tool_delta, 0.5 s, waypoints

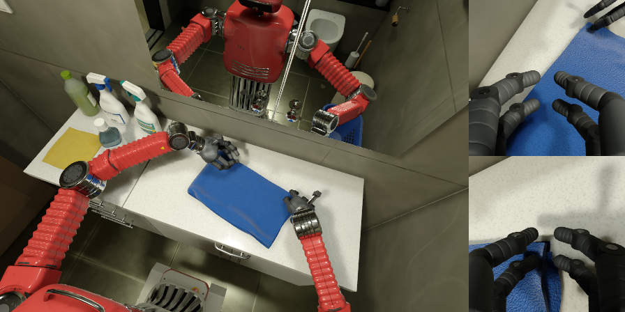R 290 884 308, 19 78 60, 81 22 -54, 16, tips 18 -16 146, 18 16 145, -18 15 146, -18 -17 146. L 35 806 440, 79 61 -1, -1 0 -100, 14, tips 18 15 146, 18 -15 147, -18 -16 147, -18 15 147. Camera 922, 4 87 49, 100 -5 0

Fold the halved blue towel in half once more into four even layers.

R499494501497500498484t500506499i500493499m500492498r500508498 L500500499500500500499t500500500i500499500m500500500r500500500
